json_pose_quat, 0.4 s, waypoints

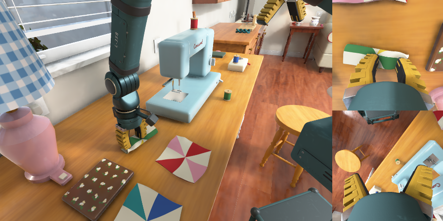R 464 21 314, 0 0 -100, 0 100 0, 87. L 428 507 19, 0 0 -100, -55 83 -1, 38. Camera -21 513 402, 81 -21 -54, -28 -96 -4
{"right": {"position": [0.464, 0.021, 0.314], "rotation": [0.000, 0.000, 1.000, 0.000], "gripper": 0.087}, "left": {"position": [0.428, 0.507, 0.019], "rotation": [0.000, -0.289, 0.957, -0.003], "gripper": 0.038}}

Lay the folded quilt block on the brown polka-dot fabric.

{"left": {"position": [0.428, 0.507, 0.014], "rotation": [0.001, -0.289, 0.957, -0.002], "gripper": 0.035}}
